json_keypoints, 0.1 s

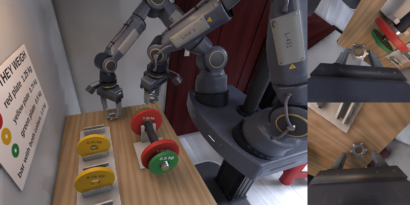R 518 -227 48, 0 1 -100, 65 -76 -1, 76. L 355 -145 143, 0 -26 -96, 84 53 -14, 57. Base. Camera 542 418 521, -27 -78 -57, -95 30 4
{"right": {"points": [518.9, -227.6, 168.2, 487.5, -190.3, 48.6, 549.4, -263.6, 47.9]}, "left": {"points": [354.1, -113.2, 258.9, 387.0, -124.6, 137.7, 322.2, -165.3, 148.7]}, "base": [0.0, 0.0, 0.000]}

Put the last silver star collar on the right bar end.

{"right": {"points": [518.3, -227.8, 158.8, 487.3, -190.4, 39.0, 549.3, -263.7, 38.5]}, "left": {"points": [358.9, -63.2, 282.3, 383.7, -85.1, 162.1, 334.0, -127.9, 178.7]}, "base": [0.2, 0.0, 0.000]}
